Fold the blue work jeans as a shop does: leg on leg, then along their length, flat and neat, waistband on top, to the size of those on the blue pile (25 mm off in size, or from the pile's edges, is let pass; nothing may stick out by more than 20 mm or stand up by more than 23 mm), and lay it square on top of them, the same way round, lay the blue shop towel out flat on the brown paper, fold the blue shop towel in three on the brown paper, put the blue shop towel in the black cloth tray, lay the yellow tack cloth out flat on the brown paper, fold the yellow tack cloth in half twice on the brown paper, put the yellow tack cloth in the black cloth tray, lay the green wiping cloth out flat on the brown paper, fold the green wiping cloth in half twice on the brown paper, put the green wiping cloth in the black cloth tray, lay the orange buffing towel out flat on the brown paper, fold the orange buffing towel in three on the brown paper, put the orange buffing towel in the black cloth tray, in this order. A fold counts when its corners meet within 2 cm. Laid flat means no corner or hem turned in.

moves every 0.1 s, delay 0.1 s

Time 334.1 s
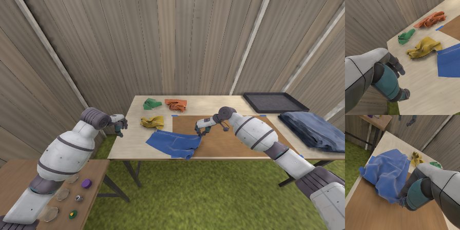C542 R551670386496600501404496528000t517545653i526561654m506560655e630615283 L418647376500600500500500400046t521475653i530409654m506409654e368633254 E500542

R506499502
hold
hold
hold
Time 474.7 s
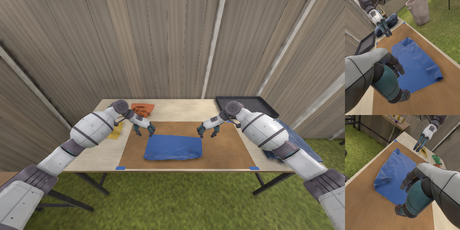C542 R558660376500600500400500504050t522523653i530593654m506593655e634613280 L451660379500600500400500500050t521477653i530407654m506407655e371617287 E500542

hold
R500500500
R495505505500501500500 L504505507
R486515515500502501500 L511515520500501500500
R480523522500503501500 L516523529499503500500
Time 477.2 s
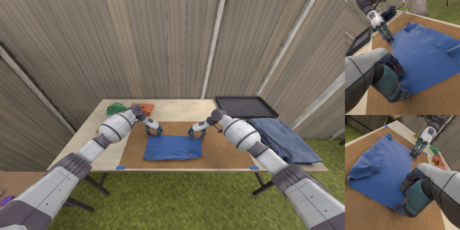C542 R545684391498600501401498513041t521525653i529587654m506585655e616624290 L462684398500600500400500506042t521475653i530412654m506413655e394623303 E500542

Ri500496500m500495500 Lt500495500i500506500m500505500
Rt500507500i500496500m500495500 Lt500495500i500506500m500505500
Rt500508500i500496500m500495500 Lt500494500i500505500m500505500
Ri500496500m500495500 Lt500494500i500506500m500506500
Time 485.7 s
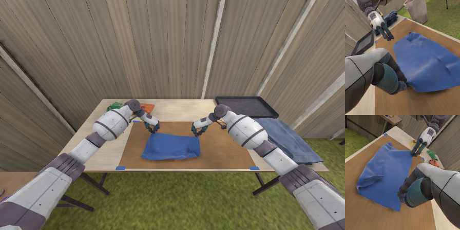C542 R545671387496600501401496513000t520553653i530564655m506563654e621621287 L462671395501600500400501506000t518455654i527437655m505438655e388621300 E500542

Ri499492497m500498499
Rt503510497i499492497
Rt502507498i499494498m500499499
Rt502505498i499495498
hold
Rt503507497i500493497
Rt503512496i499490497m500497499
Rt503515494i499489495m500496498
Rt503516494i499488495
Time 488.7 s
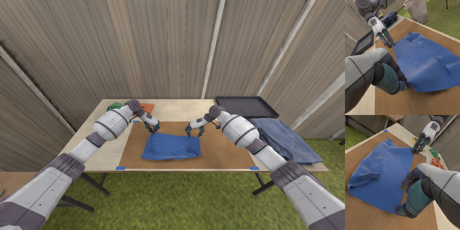C542 R540677391499600500401499511049t521523653i530593654m506593654e615622292 L462671395501600500400501506000t518455654i527437655m505438655e388621300 E500542

R498507502
R499509500
R500510500
R500509500
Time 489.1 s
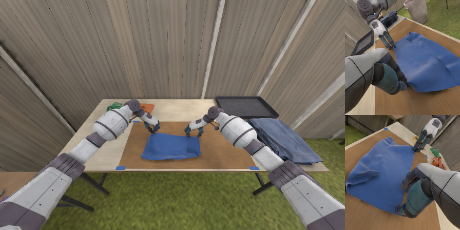C542 R539681392499600500401499511049t521523653i530593654m506593654e613623292 L462671395501600500400501506000t518455654i527437655m505438655e388621300 E500542

R500508500
R500507500
R500507500
R501506500
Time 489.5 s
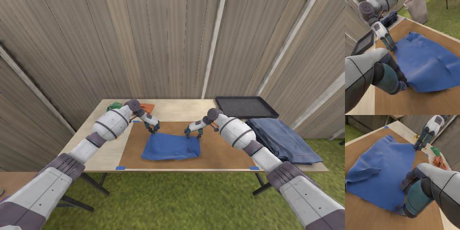C542 R539684392498600500401498511050t521523653i530593654m506593654e612624292 L462671395501600500400501506000t518455654i527437655m505438655e388621300 E500542

hold
hold
hold
hold
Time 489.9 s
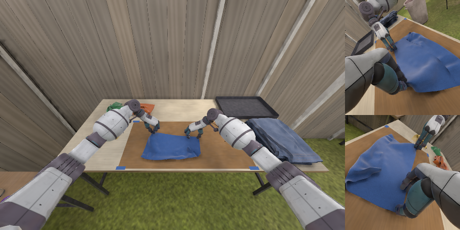C542 R540684392499600500401499511049t521523653i530593654m506593654e612624293 L462671395501600500400501506000t518455654i527437655m505438655e389621301 E500542

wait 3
Rt500504500i500497500m500496500 L502500501
Rt500505500i500495500m500495500 L503500501
Rm500495500 L504499501
Rt500505500i500495500m500495500 L504499501
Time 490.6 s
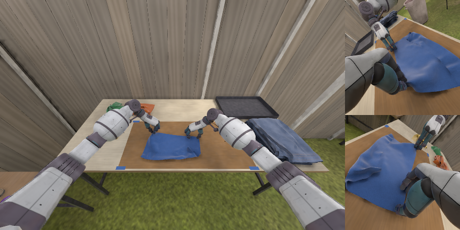C542 R540684392500600500401500511046t521524653i530590654m506590654e612624293 L463671395501600500400501506000t518455654i527437655m505438655e389621301 E500542

Rt500505500i500496500m500495500 L503500500
Rt500501500i500496500m500495500 L503500500
Ri500495500m500495500 L503500501
Rm500495500 L504500501
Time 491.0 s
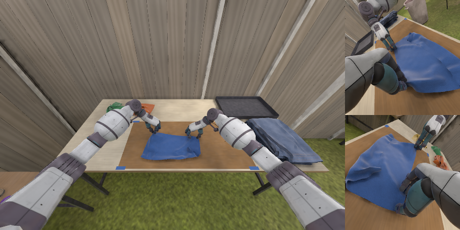C542 R540684392500600500401500511038t521526653i530585654m506584654e612624293 L464671394501600500400501506000t518455654i527437655m505438655e389621301 E500542

Ri500495500m500495500 L504500501
Ri500495500m500495500 L504500501
Ri500495500m500495500 L503500501
Ri500495500m500495500 L503500501
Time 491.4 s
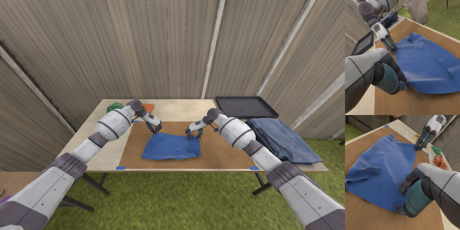C542 R540684392500600500401500511033t521525653i530579655m506578655e612624293 L466671395501600500400501506000t518455654i527437655m505438655e390621301 E500542

Ri500495500m500495500
Ri500495500m500495500
Ri500495500m500495500
Ri500494500m500495500 L500500501
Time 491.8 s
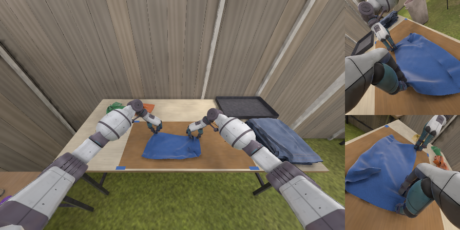C542 R540684392499600500401499511028t521525653i530574655m506572655e612624293 L467671395501600500400501506000t518455654i527437655m505438655e391621302 E500542

Ri500494500m500495500
Ri500494500m500494500
Rt500501500i500493500m500494500
Ri500493499m500494500
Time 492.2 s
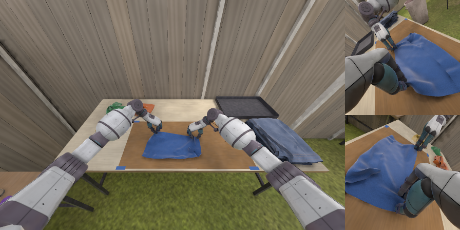C542 R540684392499600500401499511022t521525653i530568655m506566655e612624292 L467671395501600500400501506000t518455654i527437655m505438655e391621302 E500542

Rt500511499i500495498m500498499
Rt501522496i499490496m500495497
Rt502531493i499486494m501493496
Rt503527493i499486494m501492496
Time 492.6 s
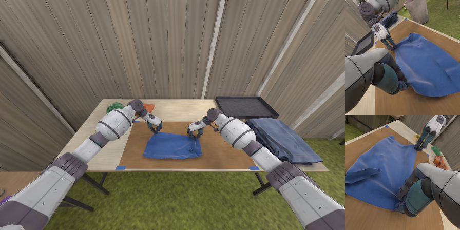C542 R540684392499600501401499511008t521533653i530560653m506561654e612624292 L467671395501600500400501506000t518455654i527437655m505438655e391621302 E500542

Ri499486494m501492497
Rt502523493i498485494
hold
Rt502524492
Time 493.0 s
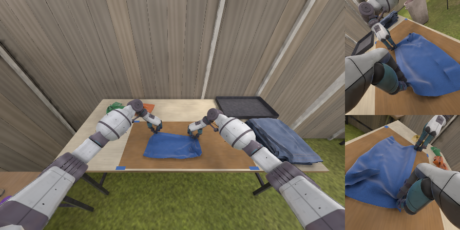C542 R539684392499600501401499511000t522539652i531558653m506558654e612624292 L467671395501600500400501506000t518455654i527437655m505438655e391621302 E500542

Rt503525492i496490495
Ri496493496
Ri497492496
Ri501491496
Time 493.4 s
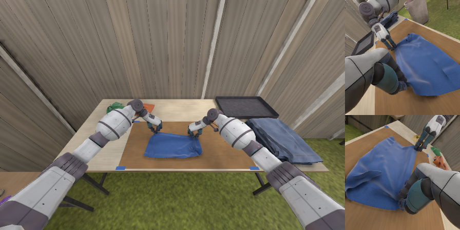C542 R539684392498600500401498511000t517540652i528553651m506558653e612625292 L467671395501600500400501506000t518455654i527437655m505438655e391621302 E500542

hold
hold
R501502499
hold
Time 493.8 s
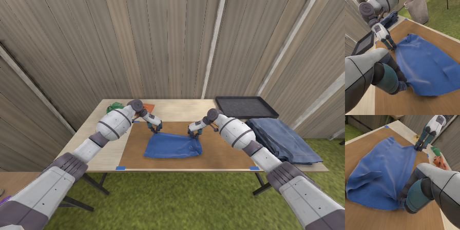C542 R539684392498600501401498511000t518542652i527551650m506558654e612625292 L467671395501600500400501506000t518455654i527437655m505438655e391621302 E500542

R501501500
R501500500
R500496500
R501491499
R501483498
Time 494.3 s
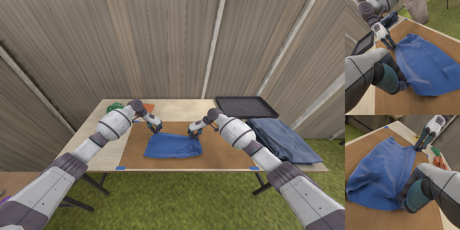C542 R539683392499600500401499511000t518543652i527551650m506559654e612624292 L467671394501600500400501506000t518455654i527437655m505438655e391621301 E500542

R500478497
R500476497
R500479497
R500488499
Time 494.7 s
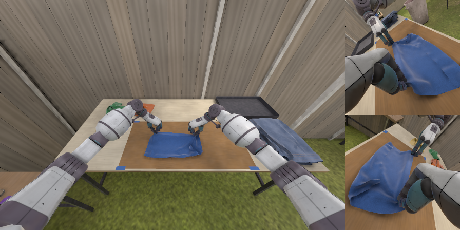C542 R540673391499600501401499511000t518543652i527551650m506559654e615622292 L467671395501600500400501506000t518455654i527437655m505438655e391621302 E500542

R500496500
hold
hold
hold
hold
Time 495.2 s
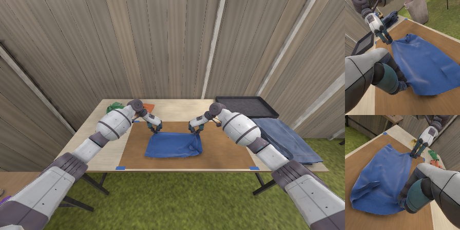C542 R540671390499600500401499511000t518543652i527551650m506559654e616621292 L467671395501600500400501506000t518455654i527437655m505438655e391621301 E500542

R500498499 L500498499
R500486495500498499500 L499486493500499500500
R499473491500497499500 L498473487500498500500
R499465488500497500500e512488502 L498466484500498500500e482491495
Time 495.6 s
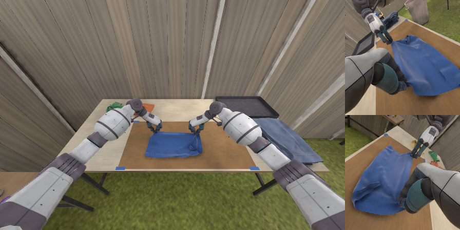C542 R539667389499600501400499509000t518543652i527551650m506559654e617620292 L466667392501600500400501505000t518455654i527437655m505438655e389621300 E500542

R499466486499496500500 L499467483
R499467488499496500500 L500467484499498500500
R499467490500497500500 L499467485
R499468488499497500500 L499467484499499500500
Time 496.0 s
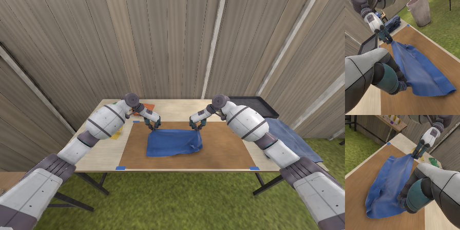C542 R539651384499600501400499504000t518543652i527551650m506559654e621615293 L466651386500600500400500502000t518455654i527437655m505438655e382617298 E500542

R498469486499497499500 L498467483499499501500
R498470482 L498469480500499500500
R498471478499499500500 L498471477
R498472475 L498473475499500500500
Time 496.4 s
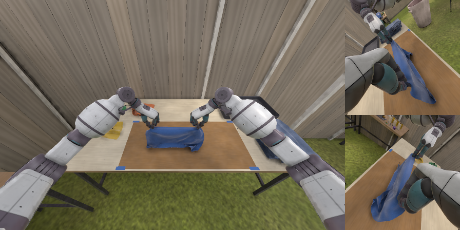C542 R538638377501600501400501501000t518543652i527551650m506559654e625611293 L465637377500600501400500500000t518455654i527437655m505438655e376614296 E500542

R499472476 L497472475
R499472476 L498472476
R498473475 L498472476
R498472476 L498472477
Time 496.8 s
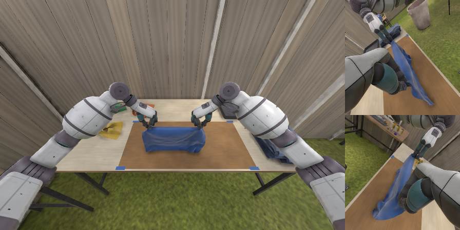C542 R537625366500600501400500501000t518543652i527551650m506559654e630608290 L464625366499600501400499500000t518455654i527437655m505438655e370611293 E500542

R498471476 L498472477
R498472476 L498472476
R499474475 L498474475
R499485471 L498485471
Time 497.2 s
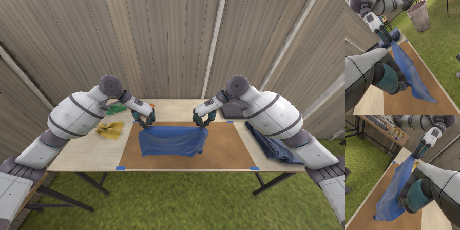C542 R536613355500600501400500501000t518543652i527551650m506559654e635604288 L463613356500600501400500500000t518455654i527437655m505438655e365607291 E500542

R499498466 L499497466
R499504463 L500504463
R500503463 L501504463
R500504463 L500504463
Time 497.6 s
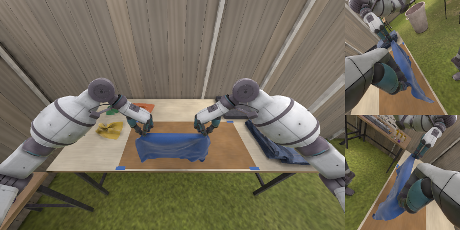C542 R536611340500600501400500501000t518543652i527551650m506559654e640602281 L463611341499600501400499500000t518455654i527437655m505438655e359605284 E500542

R500505463 L500504463
R500505463 L500505463
R499504465 L500505466
R500503478 L500503479
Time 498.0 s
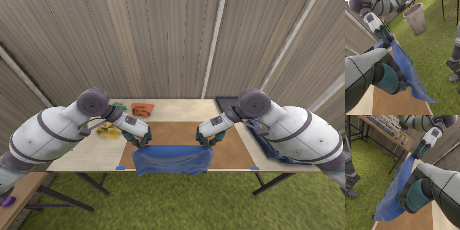C542 R536613324500600501400500501000t518543652i527551650m506558654e647601271 L463613324500600501400500500000t518455654i527437655m505438655e352604274 E500542

hold
R500501502
hold
L500500500
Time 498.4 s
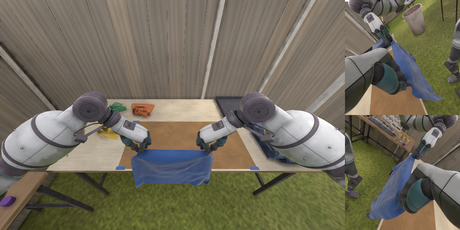C542 R536614320500600500400500501000t518543652i527551650m506558654e649600267 L463613321500600500400500500000t518455654i527437655m505438655e350604270 E500542

hold
R500499498
R500499499 L500500500
hold
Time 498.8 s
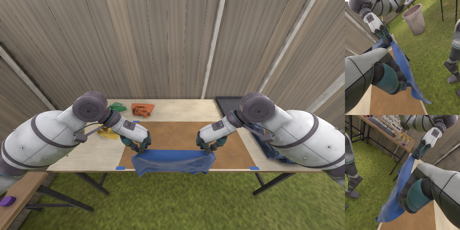C542 R536614320500600500400500501000t518543652i527551650m506558654e649600268 L463613321500600500400500500000t518455654i527437655m505438655e350604271 E500542

hold
hold
hold
hold
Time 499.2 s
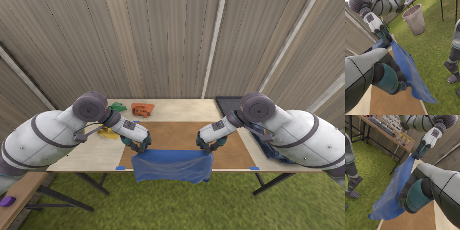C542 R536614320500600500400500501000t518543652i527551650m506558654e649600267 L463613321500600500400500500000t518455654i527437655m505438655e350604271 E500542

hold
hold
hold
hold
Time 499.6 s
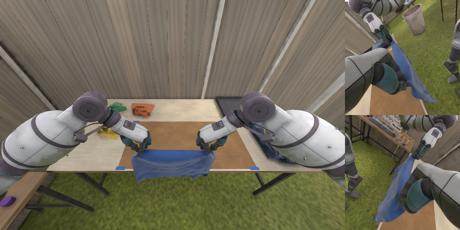C542 R536614320500600500400500501000t518543652i527551650m506558654e649600268 L463613321500600500400500500000t518455654i527437655m505438655e350604271 E500542

hold
hold
hold
hold
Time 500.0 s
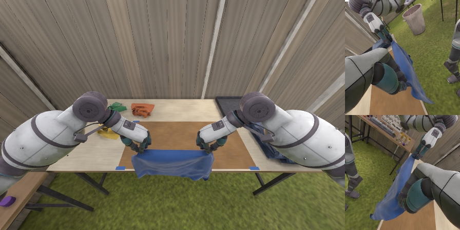C542 R536614320500600500400500501000t518543652i527551650m506558654e649600268 L463613321500600500400500500000t518455654i527437655m505438655e350604271 E500542

hold
hold
hold
hold
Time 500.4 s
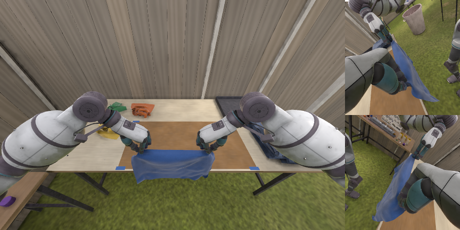C542 R536614320500600500400500501000t518543652i527551650m506558654e649600268 L463613321500600500400500500000t518455654i527437655m505438655e350604271 E500542

hold
hold
hold
hold
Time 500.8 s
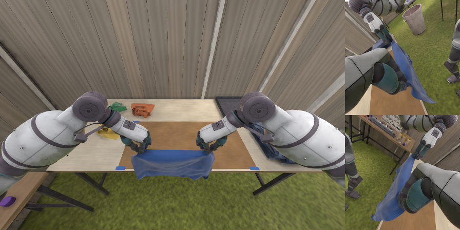C542 R536614320500600500400500501000t518543652i527551650m506558654e649600268 L463613321500600500400500500000t518455654i527437655m505438655e350604271 E500542

hold
hold
hold
hold
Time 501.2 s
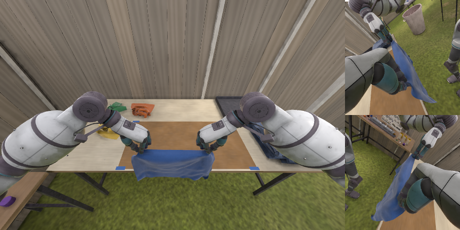C542 R536614320500600500400500501000t518543652i527551650m506558654e649600268 L463613321500600500400500500000t518455654i527437655m505438655e350604271 E500542

hold
hold
hold
hold
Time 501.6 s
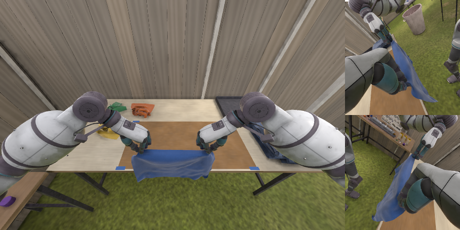C542 R536614320500600500400500501000t518543652i527551650m506558654e649600268 L463613321500600500400500500000t518455654i527437655m505438655e350604271 E500542

hold
hold
hold
hold
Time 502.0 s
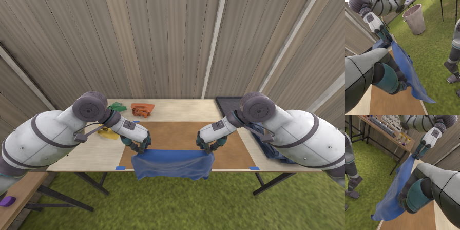C542 R536614320500600500400500501000t518543652i527551650m506558654e649600268 L463613321500600500400500500000t518455654i527437655m505438655e350604271 E500542

R501513498 L500513498
R501525496 L500525496
R500530495 L499530495
R500528496 L499529495
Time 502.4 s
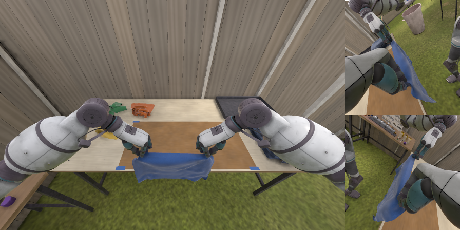C542 R536621319500600500400500501000t518543652i527551650m506558654e650601264 L463621320500600500400500500000t518455654i527437655m505438655e350605268 E500542

R500529496 L500530495
R501528498 L500529498
R501522509 L500522509
R500516521 L500516520
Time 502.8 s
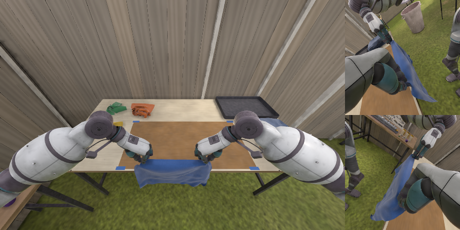C542 R536633318500600500400500501000t518543652i527551650m506559654e650604259 L463633319500600500400500500000t518455654i527437655m505438655e349608261 E500542

R500513528 L499513527
R500513529 L499512529
R500512527 L500511528
R500512526 L500512527
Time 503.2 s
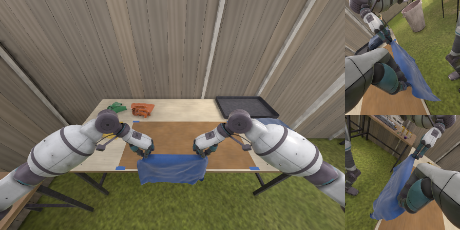C542 R536639330500600499400500500000t518543652i527551650m506559654e646608263 L463639330500600500400500500000t518455654i527437655m505438655e353612264 E500542

R500513526 L500513526
R501514526 L500515526
R501515526 L500515526
R500516526 L500515526
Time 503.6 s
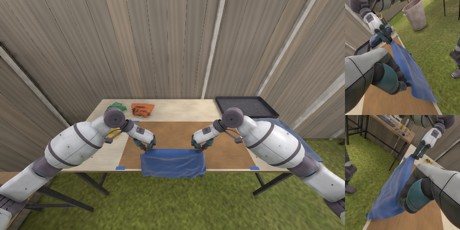C542 R536645341500600499400500500000t518543652i527551650m506559654e641612269 L463645342500600499400500500000t518455654i527437655m505438655e358615270 E500542

R499515526 L500515526
R500515526 L499515526
R500515526 L500514526
R500515526 L500515526
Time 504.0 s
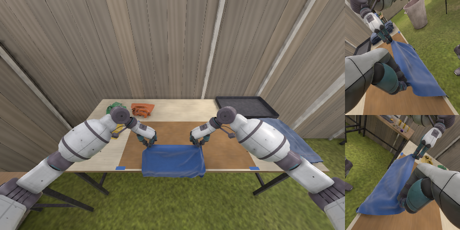C542 R536652353500600499400500500000t518543652i527551650m506559654e635616274 L463652354500600500400500501000t518455654i527437655m505438655e364618276 E500542

R500515526 L500515526
R500515526 L499515525
R499515526 L500515525
R500515526 L500515526
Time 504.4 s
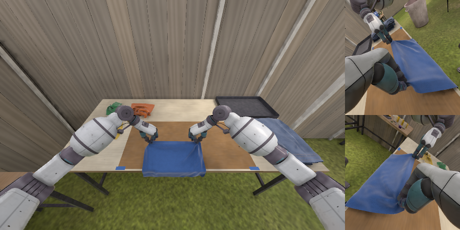C542 R536659365500600499400500500000t518543652i527551650m506559654e629619280 L463659365500600499400500501000t518455654i527437655m505438655e369621281 E500542

R500514526 L501514526
R500513527 L501514527
R500512528 L500513527
R500513527 L500513527
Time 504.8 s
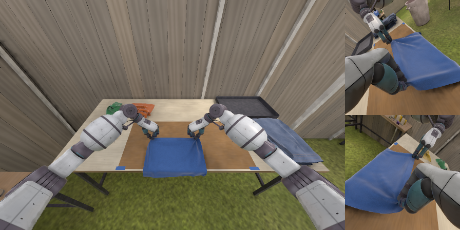C542 R536665376500600499400500500000t518543652i527551650m506558654e622620287 L463665377500600499400500501000t518455654i527437655m505438655e376622288 E500542

R500512527 L500513527
R500513527 L500512528
R501512527 L499513527
R501513527 L500512528
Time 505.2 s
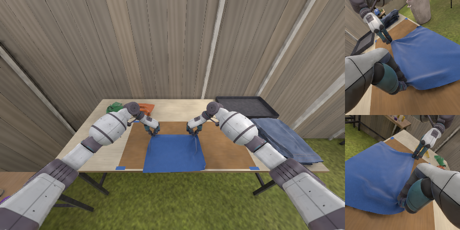C542 R536671388500600499400500500000t518543652i527551650m506558654e614621294 L463671389500600499400500501000t518455654i527437655m505438655e384622295 E500542

R500511528 L500510528
R500509529 L499508529
R500506529 L499507529
R500506526 L500506527
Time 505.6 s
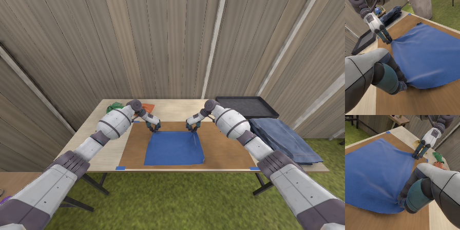C542 R536675401500600499400500500000t518543652i527551650m506559654e606620302 L463675401500600499400500501000t518455654i527437655m505438655e392621303 E500542

R500504516 L500503516
R500501505 L500501505
hold
hold
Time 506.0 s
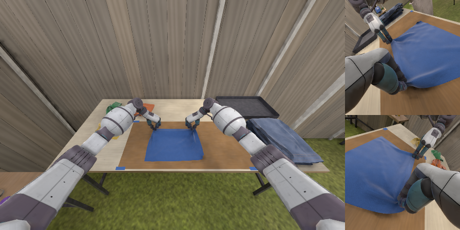C542 R536677406500600500400500500000t518543652i527551650m506558654e600618307 L463677407500600500400500501000t518455654i527437655m505438655e398619308 E500542

hold
hold
R500501502
R500501502 L500500501
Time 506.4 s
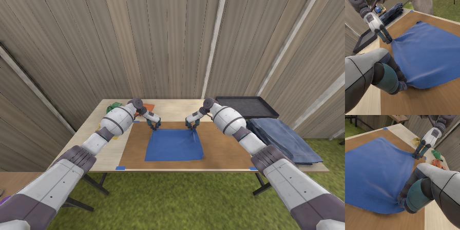C542 R536677407500600500400500501000t518543652i527551650m506559654e600618307 L463676407500600500400500500000t518455654i527437655m505438655e398619308 E500542

hold
hold
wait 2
R500504501 L499504501
R500508502 L499508501
